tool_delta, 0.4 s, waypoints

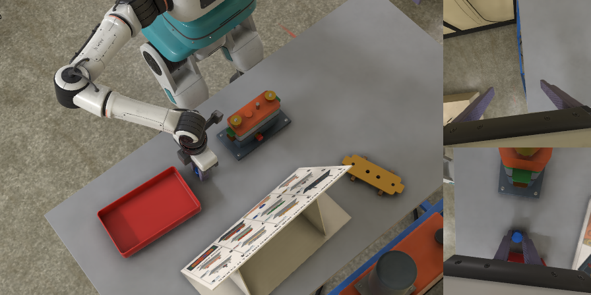R -150 1632 720, 0 100 0, 61 0 -79, 27. L 511 1504 1215, 0 100 0, -76 0 -65, 128. Base. Camera 2562, -5 90 43, 100 6 0

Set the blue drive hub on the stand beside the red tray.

R500500500500500500516 L500500500 B500500500
